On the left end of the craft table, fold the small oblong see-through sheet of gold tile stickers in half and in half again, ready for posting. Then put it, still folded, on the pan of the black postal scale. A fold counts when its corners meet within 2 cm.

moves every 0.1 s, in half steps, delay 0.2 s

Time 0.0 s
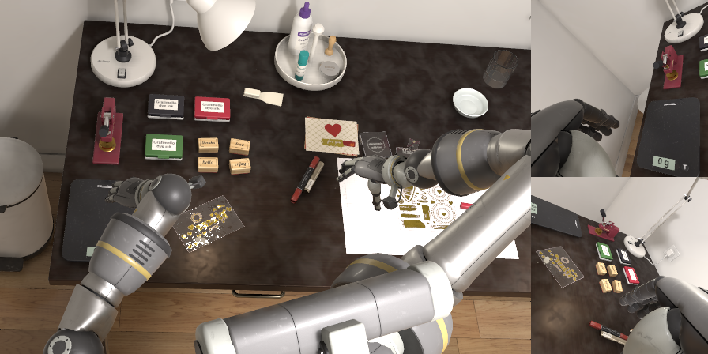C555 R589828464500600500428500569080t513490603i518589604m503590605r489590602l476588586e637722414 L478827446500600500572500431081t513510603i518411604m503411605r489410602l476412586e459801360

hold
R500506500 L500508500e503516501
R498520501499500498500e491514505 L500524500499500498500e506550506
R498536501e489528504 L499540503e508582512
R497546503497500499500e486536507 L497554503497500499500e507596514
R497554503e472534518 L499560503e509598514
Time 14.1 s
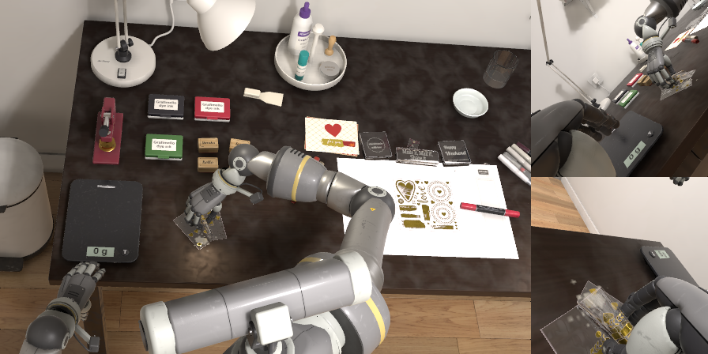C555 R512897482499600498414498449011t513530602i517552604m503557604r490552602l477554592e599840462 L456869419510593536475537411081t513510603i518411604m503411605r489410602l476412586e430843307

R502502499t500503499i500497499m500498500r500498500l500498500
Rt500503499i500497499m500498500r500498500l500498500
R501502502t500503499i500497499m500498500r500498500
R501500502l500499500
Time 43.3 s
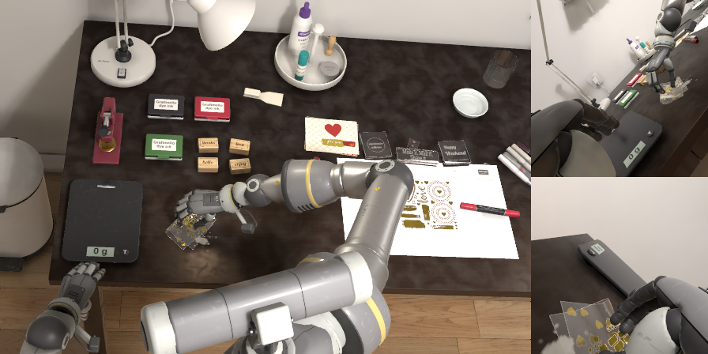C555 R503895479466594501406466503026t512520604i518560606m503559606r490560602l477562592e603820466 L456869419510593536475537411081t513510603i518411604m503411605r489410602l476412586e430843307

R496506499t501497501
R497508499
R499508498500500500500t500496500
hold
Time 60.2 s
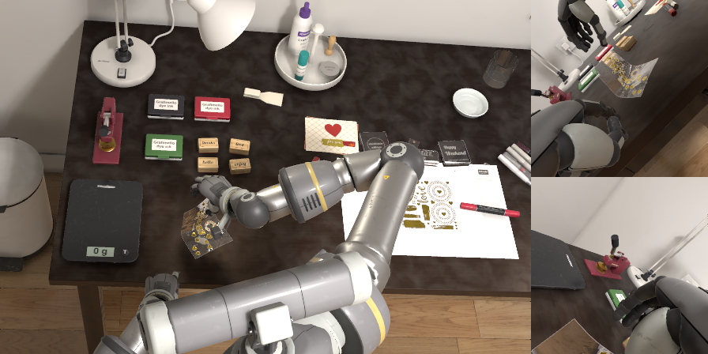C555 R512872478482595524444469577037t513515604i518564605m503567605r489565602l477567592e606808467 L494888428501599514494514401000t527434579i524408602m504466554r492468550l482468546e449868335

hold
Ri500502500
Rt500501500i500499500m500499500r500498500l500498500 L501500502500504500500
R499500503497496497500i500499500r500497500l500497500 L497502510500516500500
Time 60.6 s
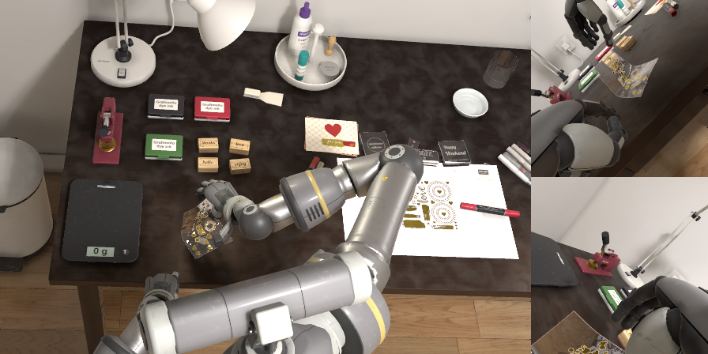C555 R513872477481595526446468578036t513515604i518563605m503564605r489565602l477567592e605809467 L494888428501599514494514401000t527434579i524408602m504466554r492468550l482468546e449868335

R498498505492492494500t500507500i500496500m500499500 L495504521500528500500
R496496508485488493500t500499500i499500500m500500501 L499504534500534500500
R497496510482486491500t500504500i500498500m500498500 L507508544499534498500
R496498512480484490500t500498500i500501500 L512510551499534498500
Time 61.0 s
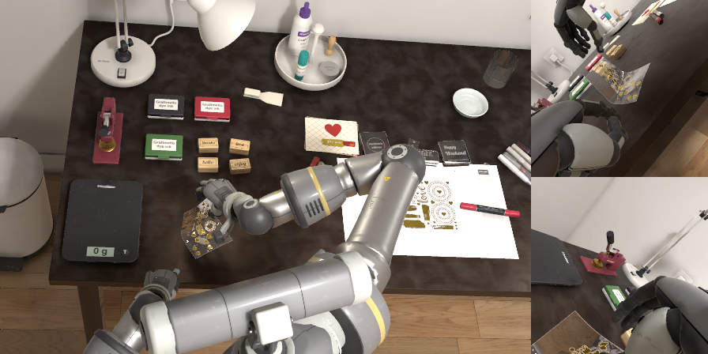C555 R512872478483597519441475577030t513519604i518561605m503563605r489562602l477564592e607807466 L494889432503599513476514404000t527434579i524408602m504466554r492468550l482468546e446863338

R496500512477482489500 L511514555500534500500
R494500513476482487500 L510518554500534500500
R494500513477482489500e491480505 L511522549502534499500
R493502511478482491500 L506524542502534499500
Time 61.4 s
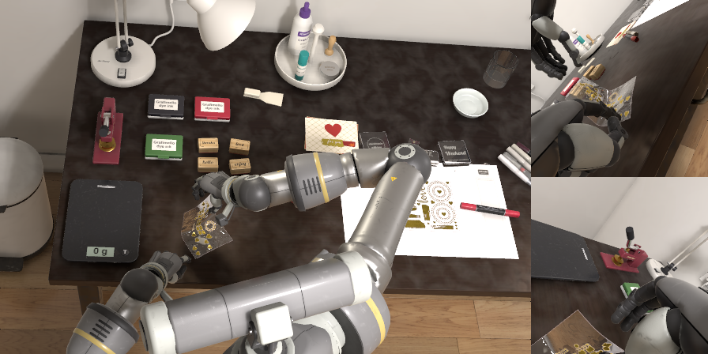C555 R511872480492600498428495570031t513517604i518562605m503562605r489562602l477564592e608805466 L497892445507599511449513415000t527434579i524408602m504466554r492468550l482468546e445858350

R495504510480484490500 L504526535500532500500
R496506508484488491500 L502524523500520500500e507488527
R496502506490492495500 L501524508e506498511
R499500503495496498500 L501520502
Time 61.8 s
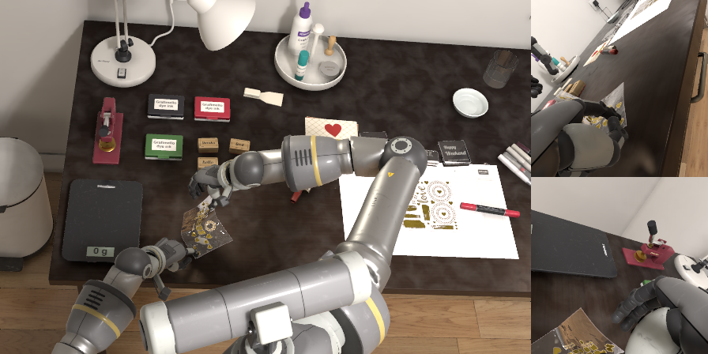C555 R510873482499599484421509561032t513517604i518562605m503562605r489562602l477564592e604802467 L498898451509599510434514426000t527434579i524408602m504466554r492468550l482468546e447854359

R502502499497498499500 L502516499
L500510500
L499506498
hold
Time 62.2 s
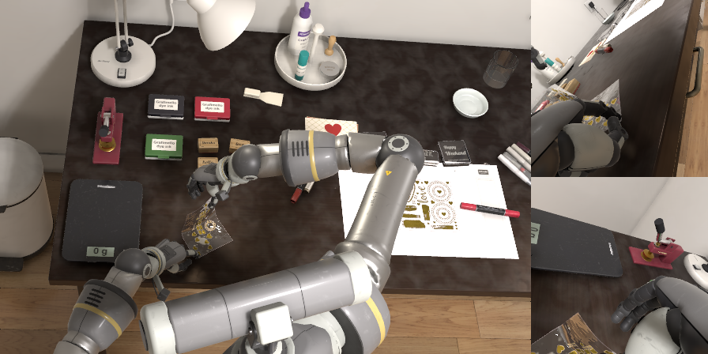C555 R510873482500598482421510560032t513517604i518562605m503562605r489562602l477564592e604801468 L498900452510599510434514426000t527434579i525407601m504466554r492468550l482468546e448855359

hold
Li500502501
hold
Li499503502
hold
R501502504t500502500i500498500m500498500r500498500l500498500 Li499504502
R503512509501504504500t500504500m500499500 Li500502501
R505522513501508508500t499500500i500500501l500499500
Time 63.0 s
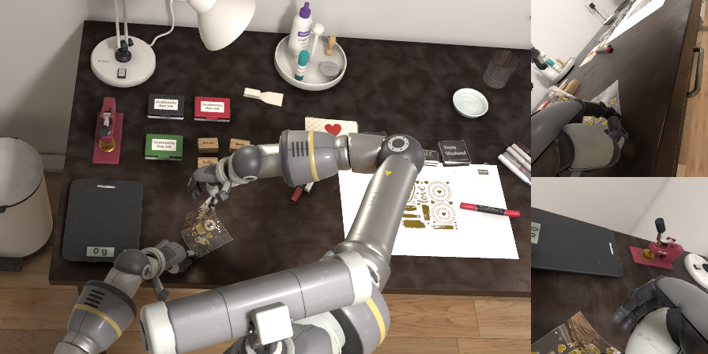C555 R510873482500598483421510560031t513517604i518562605m503561605r489561602l477563592e604802468 L498900451510599511434515426000t527434579i524406602m504466554r492468550l482468546e448855359

R505526507t500502500i500497500m500497500r500497500l500497500
R502524499t500504500i500494500m500495500r500495500l500495500
R499520496
R497518497t500504500i500494500m500495500r500495500l500495500
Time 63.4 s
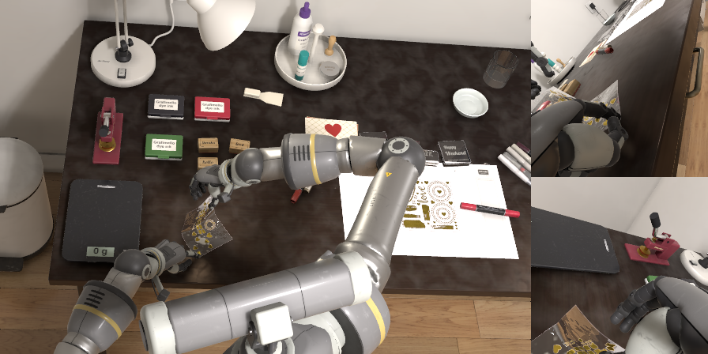C555 R511878483496598483423508563027t513520604i518559606m503559605r489559602l477561592e604804468 L498900451510599511434515426000t527434579i524405601m504466554r492468550l482468546e448855359

R497512499t500504500m500496500 Li500504501
R500506500t500501500m500499500
Rt500506499i500496499m500499500 Li500505501
R500502500t500501500i500500499m500499500 Li499507502
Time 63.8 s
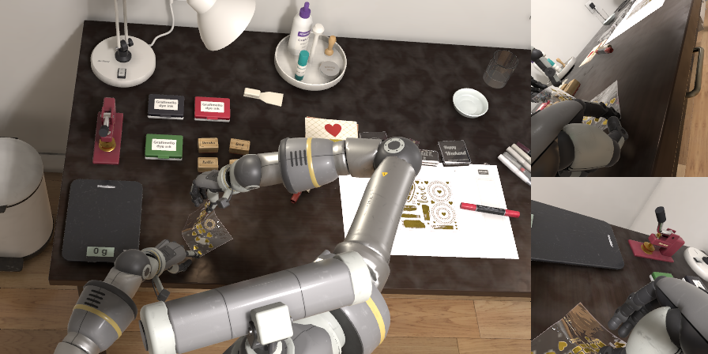C555 R511881483496598483422507563015t513525604i518553606m503553605r489553602l476555592e603804468 L498900452510599511434515426000t527434579i525405601m504466554r492468550l482468546e448855359

Rt500502500i500498500r500497500l500497500 Li499507502
Rt500498500i500501500r500496500l500495500
Rt500502500i500499500m500497500r500498500l501498500 Li499507502
Rt500504499m500499499
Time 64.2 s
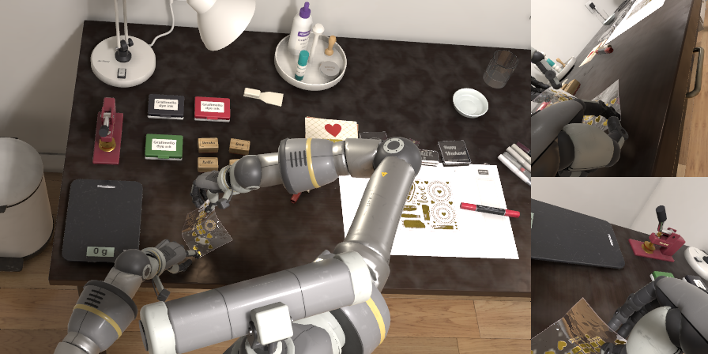C555 R511881483496598483422507563012t513527604i518551605m503552605r489550602l476551592e603804468 L498900452510599511434515426000t527434579i524407601m504466554r492468550l482468546e448855359

Rt500507498i500497499m500498499 Li499506502
Rt500500501i500499500m500499500
Rt500499500i500501500m500500501
Rt500503499i500499500m500499500 Li500505502
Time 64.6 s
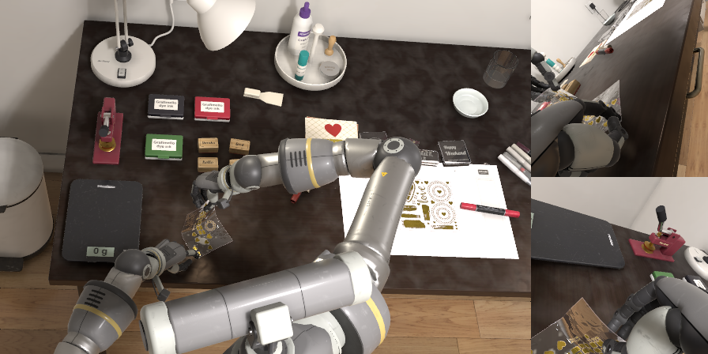C555 R511881483496598483422507563007t513530604i518550605m503550605r489550602l477552592e603804468 L498900452510599511434515426000t527434579i524408601m504466554r492468550l482468546e448855359

Rt500500501i500500501m500499500r500498500l500498500 Li500505503
Rt500498501i500502501m500500501l500497500 Li500506503
Rt500502500i500499500m500499500r500498500
Rt500501500i500498500 Li499505502
Rt500502499i500498499
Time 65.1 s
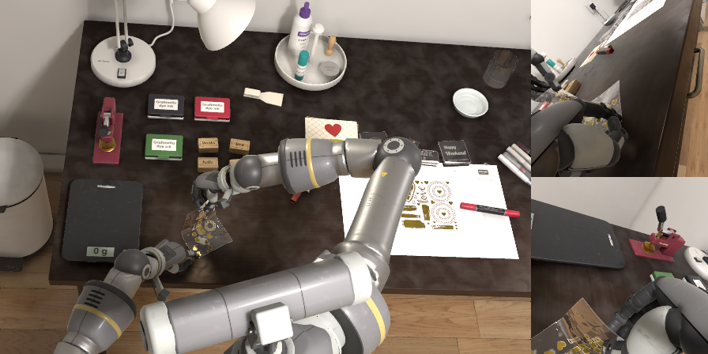C555 R511881483496598483422507563004t513532604i518548605m503549605r489548602l477549592e603804468 L498900452510599511434515426000t527434579i524408603m504466554r492468550l482468546e448855359

Rt500498500i500499500 Li499506502
Rt500502500i500497500m500497500r500497500l500498500
Rt500502501i500497501m500496501r500494500l500495500
Ri500495500m500496500 Li499506501
Rt500504500i500494499m500495500r500494500l500495500
Rt500505500i500494499m500494500r500495500l500495500 Li500504501
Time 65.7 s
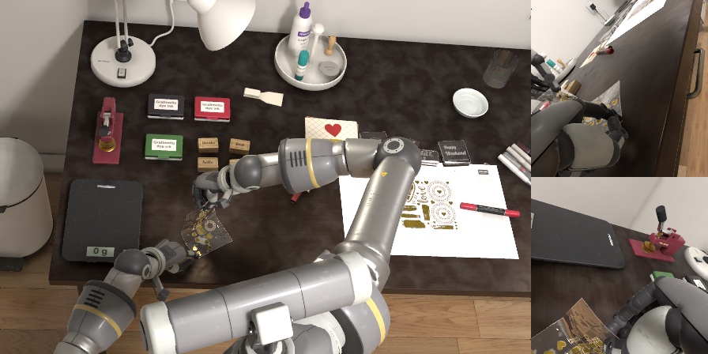C555 R511881483496598483422507563000t513533605i518545606m503545606r489543603l477545592e603804468 L498900452510599511434515426000t527434579i524409603m504466554r492468550l482468546e448855359

Rt500506500i500494499
Rt500507499m500495499 Li500504501
Ri499496499m500497499
Rt501514496i499493498m501494498l500499500
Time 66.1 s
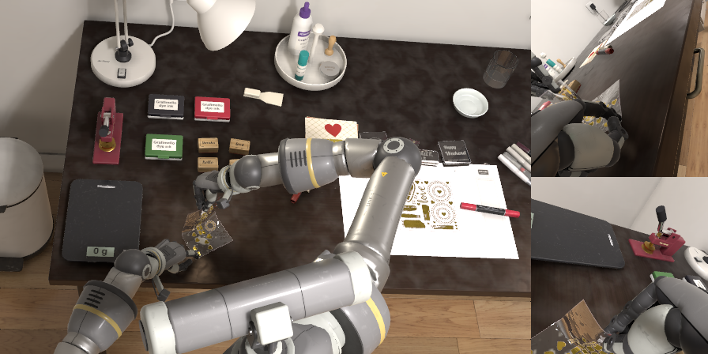C555 R511881483496598483422507563000t513533606i518543606m503541607r489538603l477541592e603804468 L498900452510599511434515426000t527434579i524408602m504466554r492468550l482468546e448855359

Rt501515496
Ri499492497
hold
Li499505502
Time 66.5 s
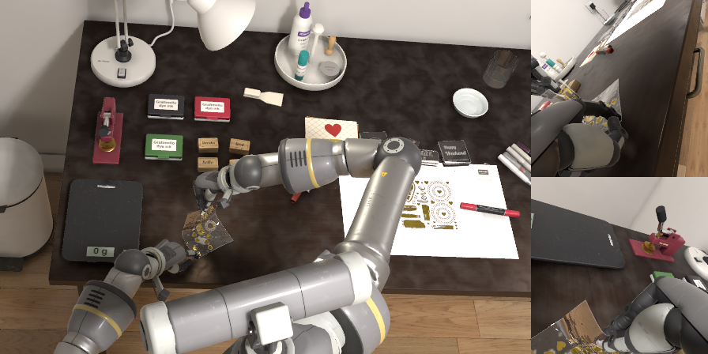C555 R511881483496598483422507563000t513534606i518542605m504540607r489538603l477540592e603804468 L498900452510599511434515426000t527434579i524408602m504466554r492468550l482468546e448855359

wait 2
R504502494508504504500
R508504487514508510500
R514508478517510511500t501514496m500496497
R515512476520510510500 Li500504502
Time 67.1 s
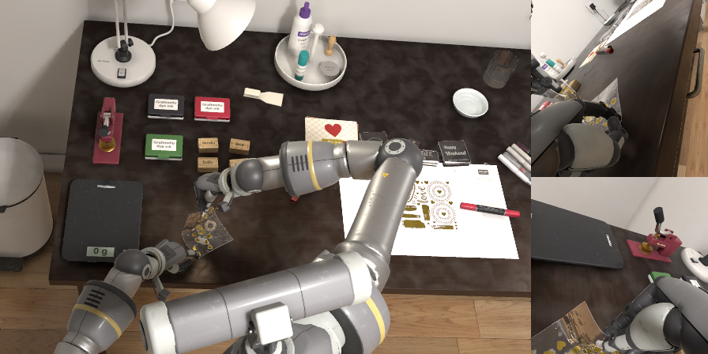C555 R512882481491599490425499566000t513534606i518542605m504540607r489538603l477540592e606806467 L498900452510599511434515426000t527434579i524408602m504466554r492468550l482468546e448855359

R515518471523512511500
R515522469526514512500t501513496
R513524470526514514500
R511524471526514514500 Li500503501
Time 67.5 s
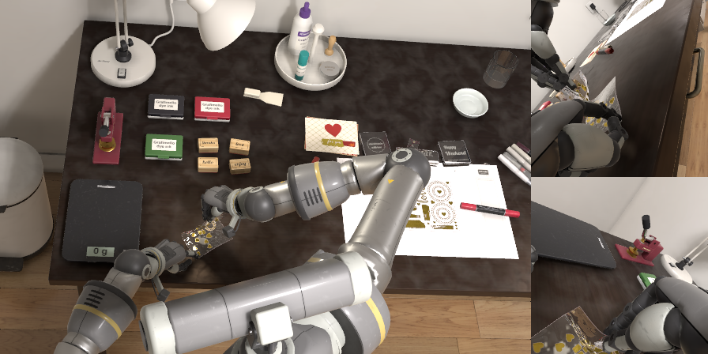C555 R515885476484598507431484571000t512534606i518542605m504540606r489538603l477540592e609810465 L498900452510599511434515426000t527434579i524408602m504466554r492468550l482468546e448855359

R508526474524514513500i499494498
R505528477521512512500
R504526482520510510500
R504522486518510509500 Li500503501
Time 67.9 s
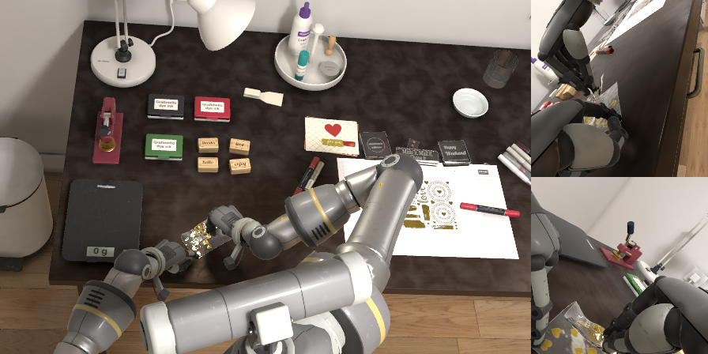C555 R517890470476593526441464573000t512533606i518542605m504540606r489538603l477540592e605817466 L498900452510599511434515426000t527434579i524408602m504466554r492468550l482468546e448855359

R504518492510506505500
R501514496505502502500
R500508500
R500504500 Li499504501
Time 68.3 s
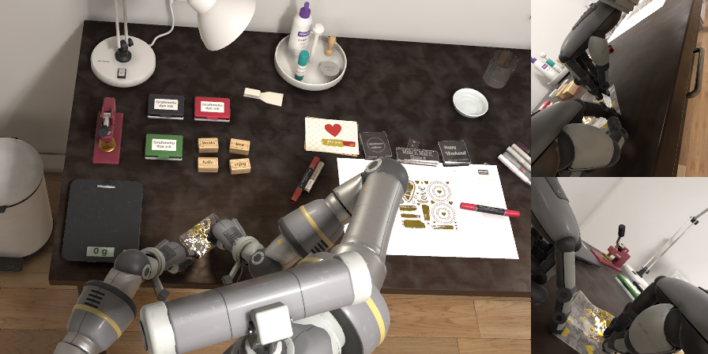C555 R517894469473589536446455571000t512533606i518541605m504540606r489538603l477540592e601822467 L498900452510599511434515426000t527434579i525407602m504466554r492468550l482468546e448856359

hold
Li499505501
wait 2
Li499505502
Li499506502
R495502504498500501500
R489504506497500499500 Li500506502
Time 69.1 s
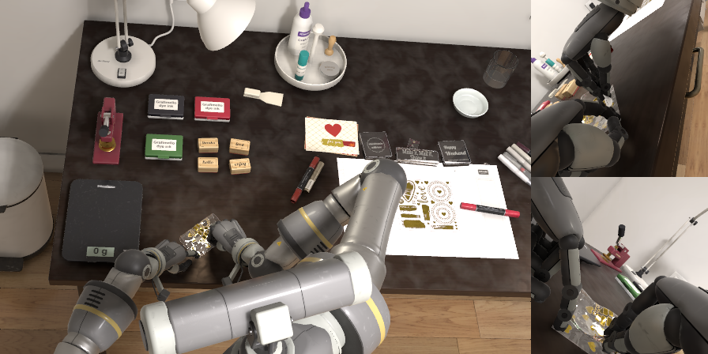C555 R517894468473589536446455571000t512534606i518542605m504540606r489538603l477540592e600822467 L498900451510599511434515426000t527434579i524407601m504466554r492468550l482468546e448856359

R487506505494500496500
R487508505492500494500 Li500506502
R491508505492500494500 Li500506503
R493506505494500494500
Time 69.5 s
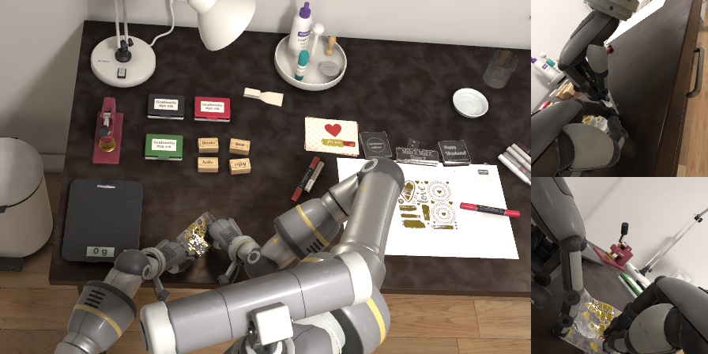C555 R515895469475591532445459573000t512534606i518541605m504540606r489538603l477540592e599822468 L498900451510599511434515426000t527434579i524408602m504466554r492468550l482468546e448856359

Li500505502
hold
hold
Li500505502
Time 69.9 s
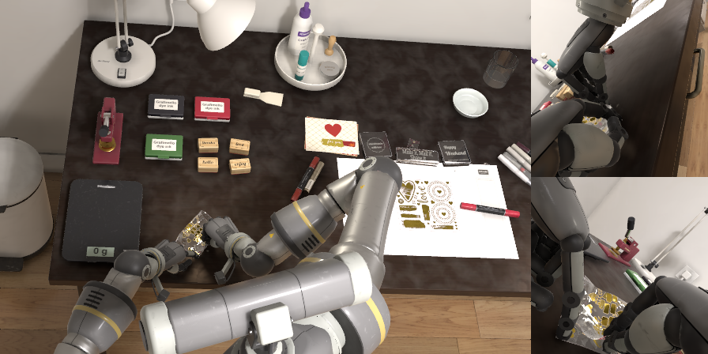C555 R514896470477593530444463574000t512534606i518541605m504541606r489538603l477540592e598821468 L498900451511599512434516426000t527434579i524408602m504466554r492468550l482468546e448856359

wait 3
Li500505502
hold
R499504503 Li499506502
R498508501e491498503
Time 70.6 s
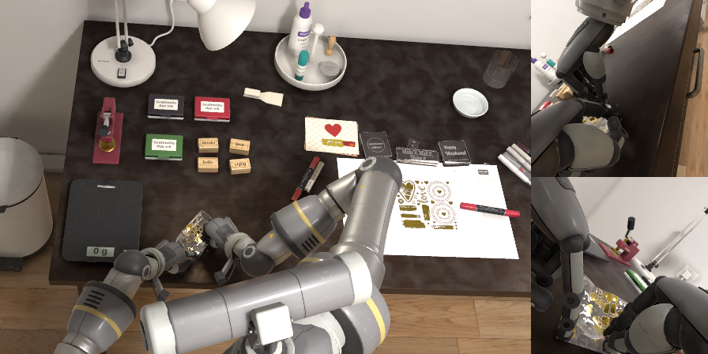C555 R514896470477593530444463574000t512534606i518541605m504541606r489538603l477540592e598821468 L498900451511599511434515426000t527434579i524407602m504466554r492468550l482468546e448856359

R497510499 Li499507502
R497512499
R498512501497492499500
R498512501497480497500
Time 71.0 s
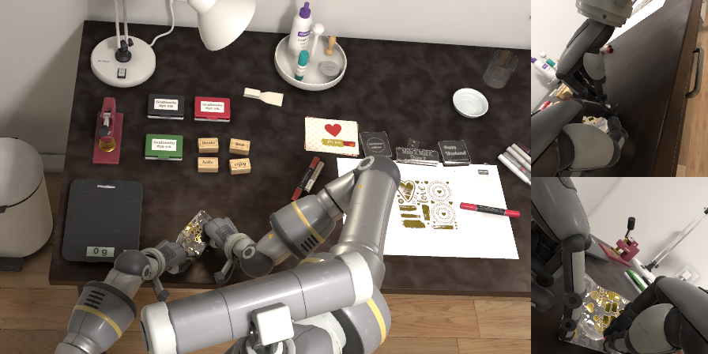C555 R514896469477593530445462574000t511535606i518542605m504541606r489538603l477540592e597821469 L498900451510599511434515426000t527434579i524407602m504466554r492468550l482468546e448855359

R499512503496472495500t502510497i500494498m500496498r500501500l500501500
R497510503494468494500t502505498i500499499m500500498r500504500l500503500 Li500507502
R495510504493468492500t502503499m500500499
R496510506492470490500t502498499i499505500m500504499r500507500l500506500
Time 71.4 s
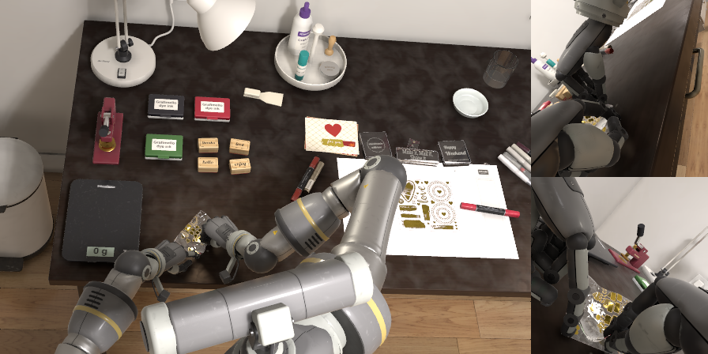C555 R514896469475594524433465565000t511535606i518542605m503541606r489539603l477540592e602818467 L498900451510599511434515426000t527434579i524407602m504466554r492468550l482468546e448856359

R496510506490476489500t502494499i499510501m500508500r500509500l500507500
R496510506489484487500t503494498i500512500m500508499r500507500
R497508503491490486500t503493499i500512499m500505500l500505500 Li500507503
R496508501494496489500t502493500i500505499m500501500l500504500
